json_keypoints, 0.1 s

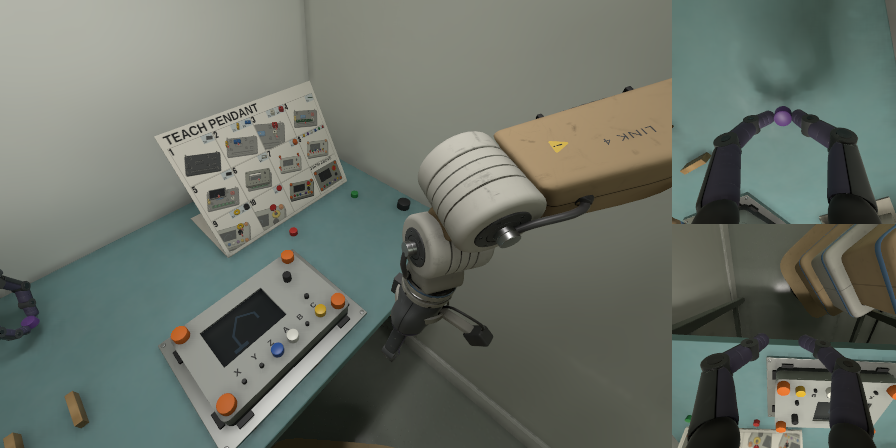R 296 -89 107, 0 0 -100, -77 64 0, 34, tips 0 -26 146, 0 25 147. L 309 601 48, 0 1 -100, 94 33 0, 18, tips 0 16 146, 0 -18 147. Base. Camera 99 9 563, 69 4 -72, 7 -100 0
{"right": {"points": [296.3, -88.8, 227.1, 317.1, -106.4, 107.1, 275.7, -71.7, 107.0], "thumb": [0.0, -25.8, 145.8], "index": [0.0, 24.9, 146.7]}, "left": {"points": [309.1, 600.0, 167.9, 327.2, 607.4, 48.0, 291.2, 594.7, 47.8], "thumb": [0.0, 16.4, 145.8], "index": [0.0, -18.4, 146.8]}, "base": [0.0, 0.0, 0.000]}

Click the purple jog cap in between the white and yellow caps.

{"right": {"points": [296.2, -88.7, 227.1, 317.1, -106.1, 107.1, 275.7, -71.4, 107.0], "thumb": [0.0, -26.1, 145.6], "index": [0.0, 24.8, 146.8]}, "left": {"points": [326.9, 546.6, 172.0, 337.7, 550.3, 52.0, 315.7, 542.6, 52.0], "thumb": [0.0, 14.3, 145.1], "index": [0.0, -13.8, 145.4]}}
